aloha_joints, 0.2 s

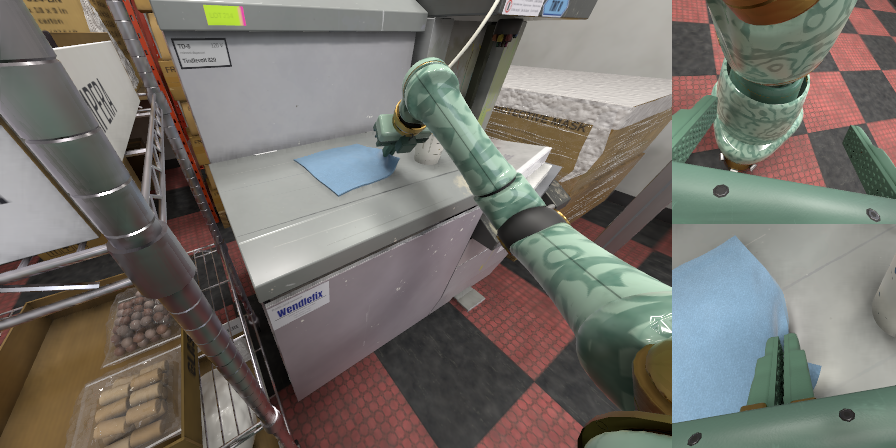R joints 81 49 -22 98 82 -125 -102, 694 -444 896, 61 -26 -75, -36 -93 2, 3. L joints 71 146 -75 136 -71 122 -173, 153 354 875, -38 -75 -53, -91 40 9, 110. Torso joints 87. Camera 271 -44 1123, 67 -39 -63, -51 -86 0
[1.235, 2.543, -1.308, 2.376, -1.239, 2.127, -3.011, 1.00, 1.412, 0.853, -0.384, 1.707, 1.424, -2.189, -1.785, 0.03, 0.087]

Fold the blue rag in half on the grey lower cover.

[1.236, 2.542, -1.308, 2.376, -1.238, 2.126, -3.009, 1.00, 1.590, 0.792, -0.511, 1.677, 1.576, -2.457, -1.559, 0.02, 0.087]
